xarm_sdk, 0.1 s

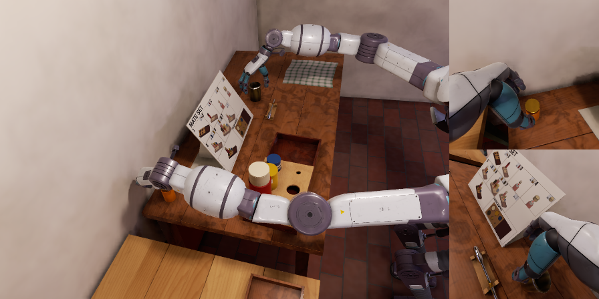R 918 -434 138, -3 5 -100, 81 58 0, 92, tips 21 2 153, 30 114 155, 6 114 155. L 1120 251 132, 4 -42 -91, -99 -10 0, 74, tips 22 -11 153, 30 -105 154, 6 -105 154. Base. Camera 525 887 1027, 31 -66 -69, -94 -31 -13
right.set_servo_cartesian([918.0, -433.8, 137.8, 179.8, -3.1, 125.4])
right.set_gripper_position(658)
right.move_thumb(21.3, 1.8, 153.1)
right.move_index(30.2, 114.2, 154.7)
right.move_middle(6.2, 114.3, 154.8)
left.set_servo_cartesian([1120.3, 250.9, 131.6, 179.7, -24.8, -84.1])
left.set_gripper_position(528)
left.move_thumb(21.6, -10.9, 153.4)
left.move_index(29.9, -105.2, 154.5)
left.move_middle(5.8, -105.3, 154.4)
base.move(0.0, 0.0, 0.0)

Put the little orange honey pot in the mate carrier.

right.set_servo_cartesian([937.1, -481.5, 135.7, 179.9, -1.5, 125.9])
right.set_gripper_position(660)
right.move_thumb(21.3, 1.6, 153.1)
right.move_index(30.2, 114.4, 154.7)
right.move_middle(6.3, 114.5, 154.8)
left.set_servo_cartesian([1120.1, 251.0, 131.1, 179.7, -24.8, -84.1])
left.set_gripper_position(531)
left.move_thumb(21.8, -10.5, 153.3)
left.move_index(29.8, -104.7, 154.4)
left.move_middle(5.8, -105.7, 154.1)
